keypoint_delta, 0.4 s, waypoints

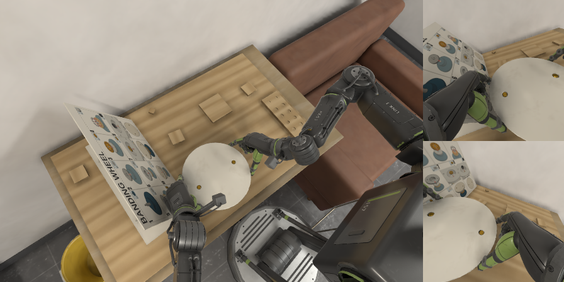R 160 773 286, -31 93 -21, -57 0 82, 70, tips 17 -11 123, 17 104 124, 6 43 75, -10 40 66, -21 39 60. L -2 772 171, 29 92 25, 63 0 -77, 74, tips 10 14 121, 18 -107 123, 6 -43 74, -10 -40 67, -21 -39 60. Base. Camera 904, 7 91 41, 100 -8 0

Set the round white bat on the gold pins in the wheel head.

R499501499486498516508498483t509512503i502487504m500500500r500501500l500500499 L502500501490500513512500488t508492503i503503501m500500500r500500500l500500500 B500500500
